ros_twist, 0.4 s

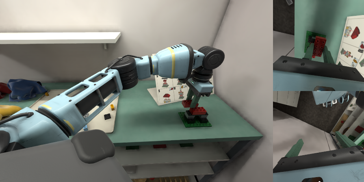R 271 -310 325, 0 0 -100, 0 100 0, 110. L 635 177 103, -1 0 -100, 62 78 -1, 31. Base. Head 48 34. Camera 195 66 421, 55 62 -56, 75 -66 0

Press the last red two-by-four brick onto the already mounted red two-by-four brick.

right_twist: {linear: {x: 0.000, y: 0.000, z: 0.000}, angular: {x: 0.00, y: 0.00, z: 0.00}}
right_gripper: {position: 0.110}
left_twist: {linear: {x: 0.046, y: -0.080, z: -0.011}, angular: {x: 0.00, y: 0.00, z: -0.01}}
left_gripper: {position: 0.000}
cmd_vel: {linear: {x: 0.000, y: 0.000}, angular: {z: 0.000}}
head: {pan: 0.00, tilt: 0.00}
